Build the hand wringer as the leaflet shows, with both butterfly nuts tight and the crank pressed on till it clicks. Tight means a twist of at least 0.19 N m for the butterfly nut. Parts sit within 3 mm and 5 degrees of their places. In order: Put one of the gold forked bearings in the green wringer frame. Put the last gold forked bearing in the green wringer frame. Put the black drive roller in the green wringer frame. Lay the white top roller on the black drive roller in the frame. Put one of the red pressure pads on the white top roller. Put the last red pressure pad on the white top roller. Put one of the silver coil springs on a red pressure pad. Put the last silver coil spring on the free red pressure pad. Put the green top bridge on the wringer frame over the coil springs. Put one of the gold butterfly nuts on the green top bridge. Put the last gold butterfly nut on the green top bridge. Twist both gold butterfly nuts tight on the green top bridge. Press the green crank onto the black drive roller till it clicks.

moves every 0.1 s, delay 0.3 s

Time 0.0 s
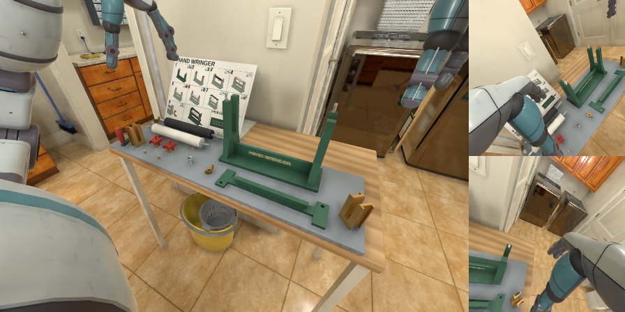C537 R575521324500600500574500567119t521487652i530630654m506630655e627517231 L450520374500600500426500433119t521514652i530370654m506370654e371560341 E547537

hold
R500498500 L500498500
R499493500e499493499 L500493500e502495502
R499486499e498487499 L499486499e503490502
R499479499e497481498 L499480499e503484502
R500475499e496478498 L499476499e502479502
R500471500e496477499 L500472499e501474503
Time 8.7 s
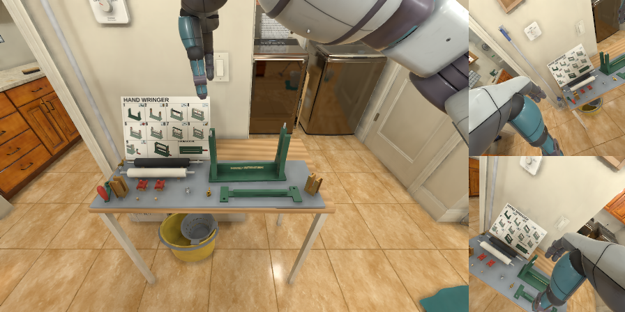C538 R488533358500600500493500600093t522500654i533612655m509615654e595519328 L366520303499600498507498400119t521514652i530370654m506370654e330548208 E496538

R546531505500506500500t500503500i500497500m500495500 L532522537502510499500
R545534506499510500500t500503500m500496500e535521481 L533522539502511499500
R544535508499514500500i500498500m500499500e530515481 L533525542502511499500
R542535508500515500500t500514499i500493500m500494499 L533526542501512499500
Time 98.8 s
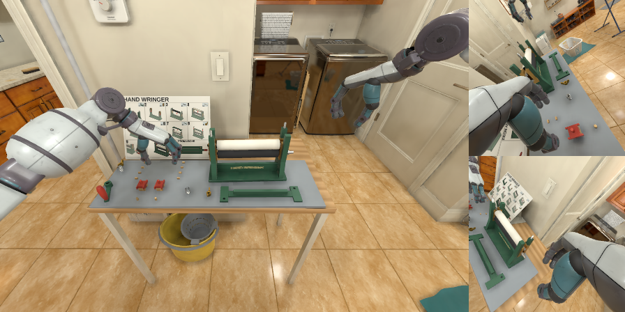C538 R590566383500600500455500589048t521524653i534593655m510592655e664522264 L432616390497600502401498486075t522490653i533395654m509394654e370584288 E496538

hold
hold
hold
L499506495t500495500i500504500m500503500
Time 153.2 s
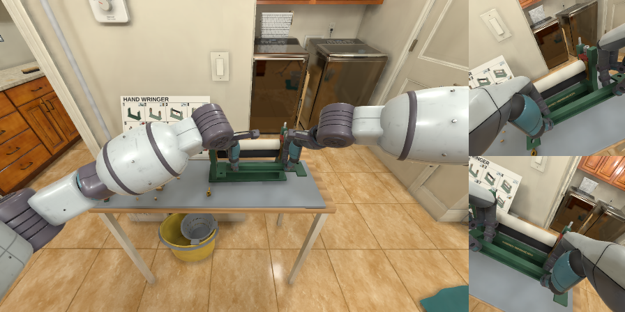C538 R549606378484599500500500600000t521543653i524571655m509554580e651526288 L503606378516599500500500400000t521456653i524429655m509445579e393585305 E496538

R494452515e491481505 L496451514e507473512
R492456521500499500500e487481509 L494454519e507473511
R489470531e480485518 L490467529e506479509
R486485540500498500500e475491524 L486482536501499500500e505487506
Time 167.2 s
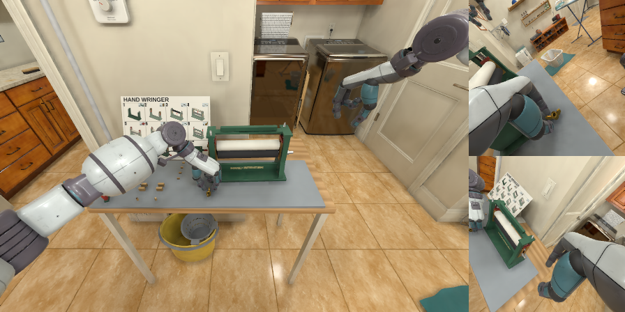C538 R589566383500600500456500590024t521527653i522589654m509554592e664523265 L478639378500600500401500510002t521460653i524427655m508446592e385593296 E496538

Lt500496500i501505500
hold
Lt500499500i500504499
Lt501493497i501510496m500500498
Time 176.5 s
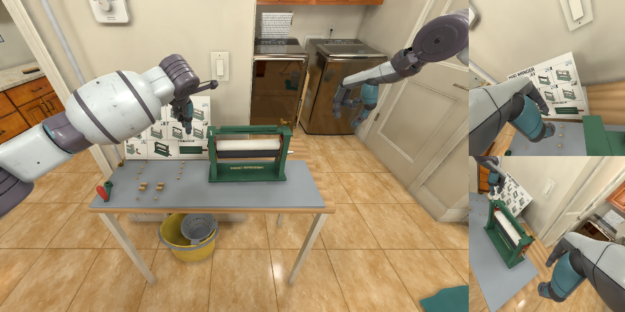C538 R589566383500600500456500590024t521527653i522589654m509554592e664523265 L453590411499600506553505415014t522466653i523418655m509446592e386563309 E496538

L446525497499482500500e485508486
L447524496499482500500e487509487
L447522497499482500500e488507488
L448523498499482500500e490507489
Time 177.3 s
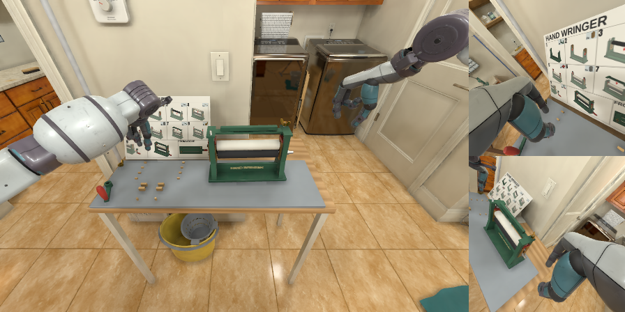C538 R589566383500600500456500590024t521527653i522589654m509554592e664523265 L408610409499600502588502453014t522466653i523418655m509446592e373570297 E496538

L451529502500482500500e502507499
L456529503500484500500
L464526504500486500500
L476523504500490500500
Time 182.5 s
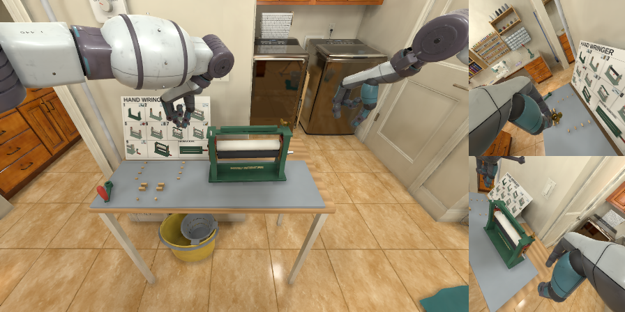C538 R589567383500600500456500590024t521527653i522589654m509554592e664522265 L459578397493600503599507508000t521451653i526433655m509444579e409514319 E496538

L530505494e534479500
L517508496e521490501
L507507498
hold
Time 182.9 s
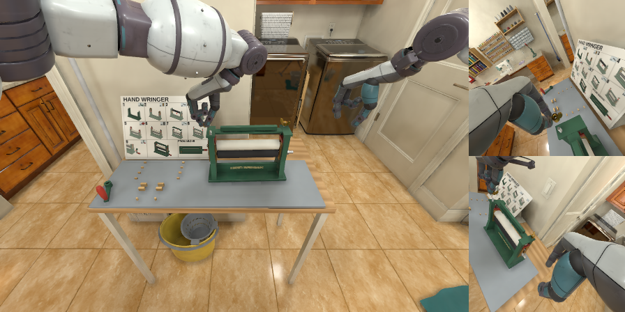C538 R589566383500600500456500590024t521527653i522589654m509554592e664523265 L479576393492600503599508510000t521451653i526433655m509444579e427502320 E496538

L499500500500500500500
Lt505485495
hold
hold
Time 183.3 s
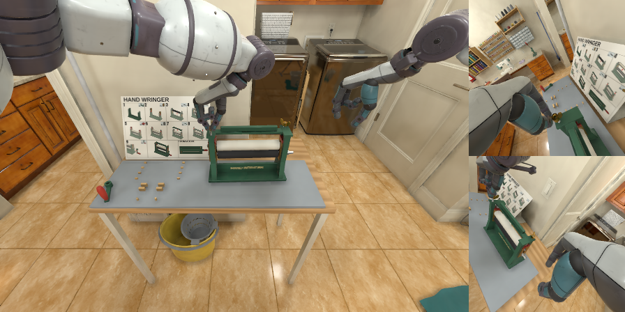C538 R589567383500600500456500590024t521527653i522589654m509554592e664523265 L482579393492600502599508510000t521451653i526433655m509444579e433500320 E496538

hold
L499500500501498500500
L499499498502495501500
L499500498
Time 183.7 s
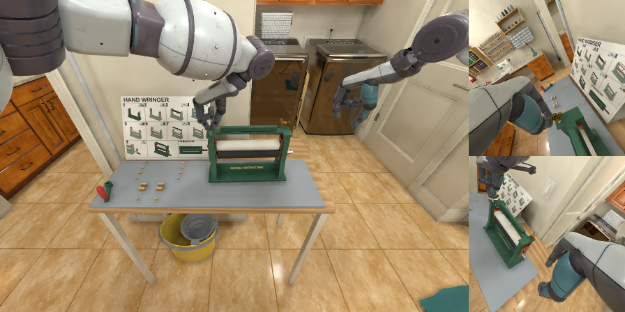C538 R589567383500600500456500590024t521527653i522589654m509554592e664523265 L482579392492600502599508510000t522451653i526433655m509444579e433500320 E496538

L500502499
L500504499500499500500
L500505500
L500506500
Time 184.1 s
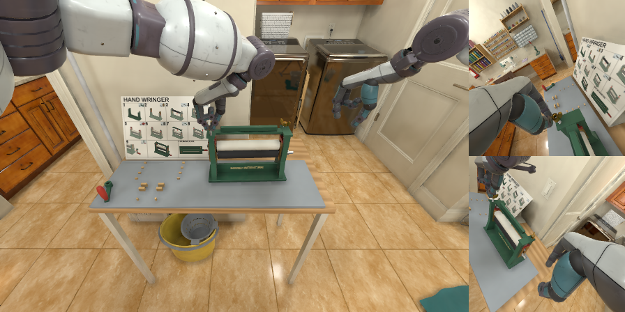C538 R589567383500600500456500590024t521527653i522589654m509554592e664523265 L482579392491599504599509515000t522451653i526433655m509444579e433500320 E496538

L500506500
L500505499
L500504500
hold
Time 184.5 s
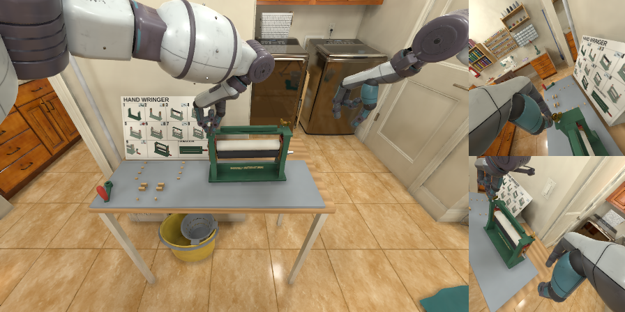C538 R589567383500600500456500590024t521527653i522589654m509554592e664523265 L482581392491599504598509515000t522451653i526433655m509444579e433501321 E496538

L500501500
hold
hold
R497490502500496500500 L500499500t504490497i501510497
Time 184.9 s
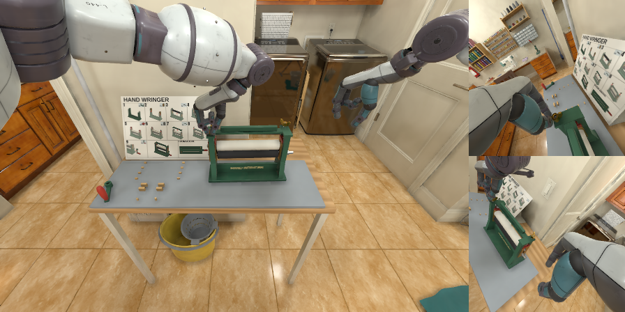C538 R589567383500600500456500590024t521527653i522589654m509554592e664523265 L482583392491599504598509515000t522451653i526433655m509444579e433502321 E496538

R492480506500492500500 L500498500t501498499i500502499
R478480515500487500500 Lt500501500i500499500
R465489525500483500500 L499499500
R457502531500481500500e472488543 Lt500501500i500499500
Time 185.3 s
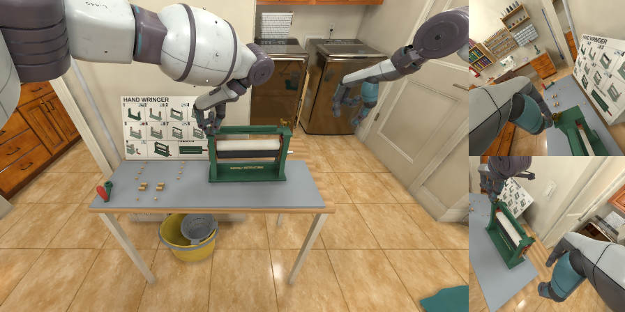C538 R588564384500600500452500588024t521527653i522589654m509554592e663523266 L482582392491599504598509515000t522451653i526432655m509444579e433502321 E496538

R455512533500481500500e469493545 L499498501
R455518531500481500500e467499545 L500489500t500503500i500497500
R457522527500481500500e467506543 L500480500500501500500t500508500i499492500m500501505
R463524523501482500500e470510537 L500477499500507500500t500512500i498489500m500500507
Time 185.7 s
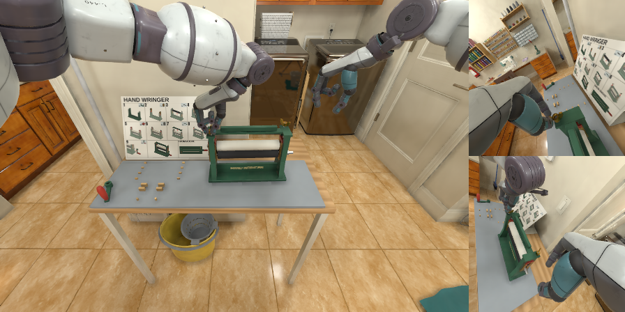C538 R574561394500600500432500573024t521527653i522589654m509554592e655518280 L482582392491599504598509515000t522453653i526430655m509444579e433502321 E496538

R470526520501485501500e474513531 L501479499499513499500t499512500i497488500m500500507
R481524513500489501500 L501481499499517498500t500512500i498488500m500500504
R490518506500493500500 L501481500499518498500t500508500m500500503
R497510502 L500482501499518498500t500505500i499495500m500500503e485484489
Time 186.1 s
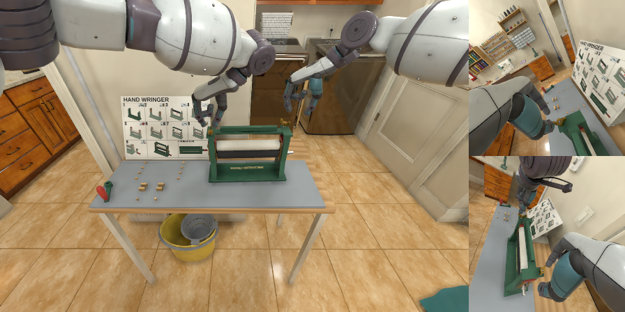C538 R557570406501600500415501552024t521527653i522589654m509554592e641519298 L482574392491600504599509509009t522462653i524422655m509445584e432498319 E496538

R499502500501499500500 L501483502499519498500
L502488503499519498500m500500503
L502496506499519499500m500500503
L501507506498519499500
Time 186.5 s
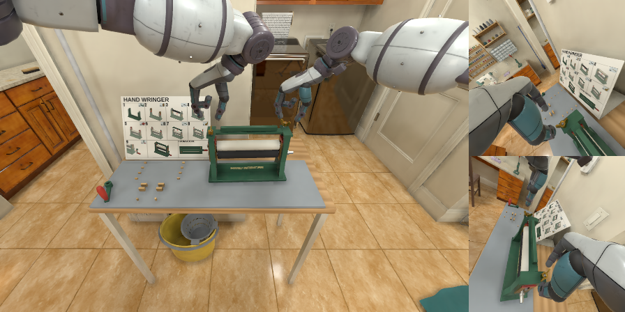C538 R553577408501600500410501544024t521527653i522589654m509554592e636524304 L482567392495600504598506482023t521472653i523412655m509445588e426491315 E496538

L500515504498518498500m500500502
L500518502499518498500e481506497
L500518501499518498500e481505496
L500515500499517499500
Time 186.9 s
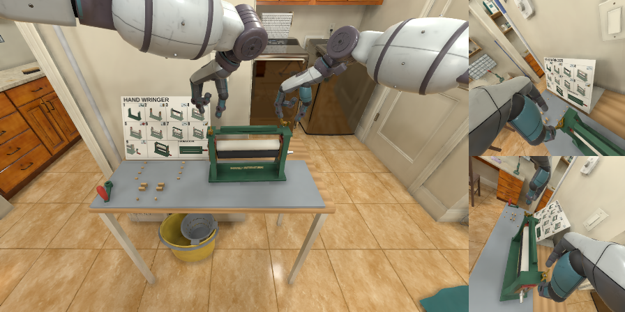C538 R553577408501600500410500544024t521527653i522589654m509554592e636524304 L483566394497600502589504455024t521472653i522411655m509445591e420490313 E496538

L499513499499514499500
L500510499499511499500
L499507500499507499500
L500504500
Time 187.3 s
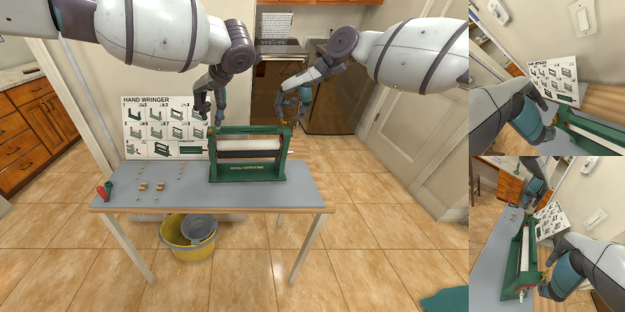C538 R553577408501600500410500544024t521527653i522589654m509554592e636524304 L483573395499600501575501434024t521472653i522411655m509445592e413492312 E496538

hold
hold
hold
hold
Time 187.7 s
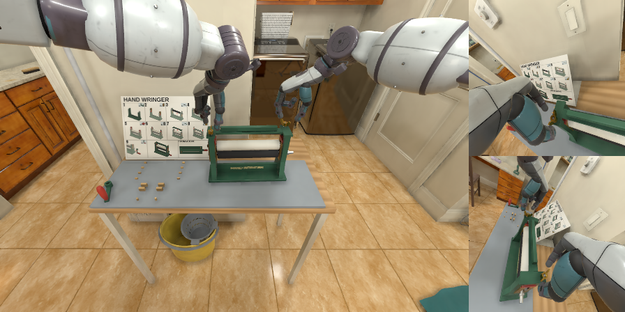C538 R553577408501600500410500544024t521527653i522589654m509554592e636524304 L483576394500600499569500428024t521472653i522411655m509445592e409494311 E496538

R500505499 L499508502
R500510499499500501500 L499516503500500499500
R500513499 L499517502e499508503
R501511501 L500512502e501502501
R502507504e498500502 L504506502500502500500
R504503508 L509502503
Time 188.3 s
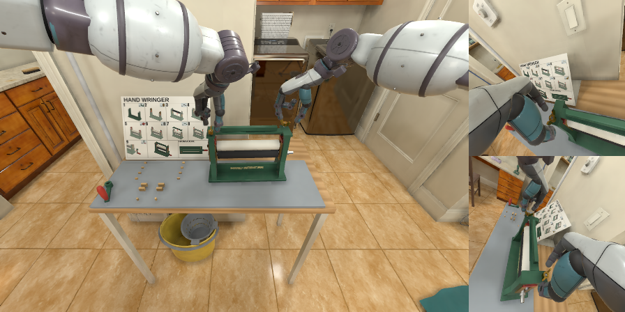C538 R553579408500600500410500544024t521527653i522589654m509554592e636525304 L483579395500600499569499428024t521472653i522411655m509445592e409496313 E496538

R507500512 L514500501500503500500
R513501514 L516502498500503500500
R517500510i500499500 L516502493500503500500
R519501502 L513502487500502500500
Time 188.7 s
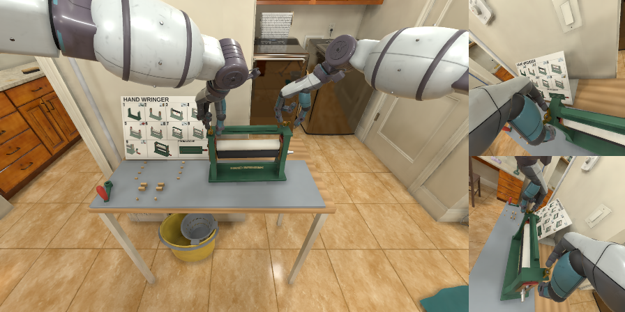C538 R554582410500600499410500544024t521527653i522589655m509554592e636526305 L484582396501600499568499427024t521472653i522411655m509445592e410497313 E496538

R517501493501500500500 L506500482500502500500i500502499
R513500485e514497487 L498499481500503500500i500503499
R506499481i500498500 L490499483500503500500
R499498480 L484500487500502500500e481495490
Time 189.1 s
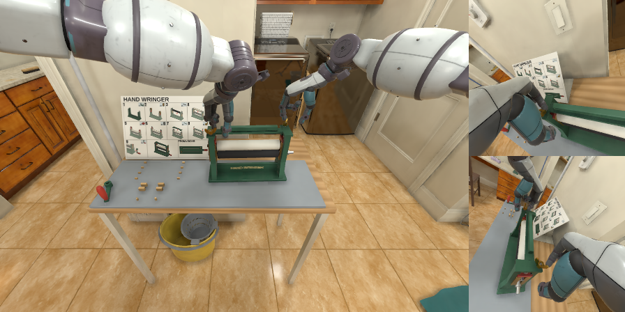C538 R560582413500600499410500544024t521527653i522590655m509554593e636527305 L491583393500600499565499424024t521472653i522410655m509445592e413497314 E496538

R491499483i500498500 L481501494500502500500e483497491
R486500488499499500500i500498500 L480501501500502500500e483500492
R481501495 L483501508499502500500i499498501e487502495
R480501502 L488501515499502500500e493505499
